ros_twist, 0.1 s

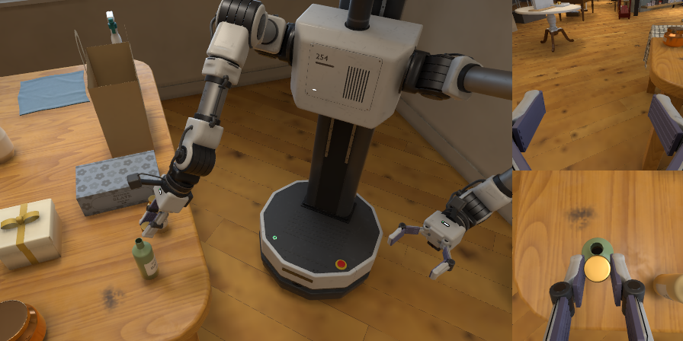R 733 -256 188, 46 -41 -79, -67 -74 0, 24. L 567 307 214, 88 -46 -7, -47 -88 -7, 96. Camera 1113 210 919, -64 -31 -71, -44 90 1

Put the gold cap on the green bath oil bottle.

right_twist: {linear: {x: 0.022, y: -0.015, z: -0.017}, angular: {x: -0.05, y: -0.11, z: 0.00}}
right_gripper: {position: 0.000}
left_twist: {linear: {x: 0.000, y: 0.000, z: 0.000}, angular: {x: 0.00, y: 0.00, z: 0.00}}
left_gripper: {position: 0.096}
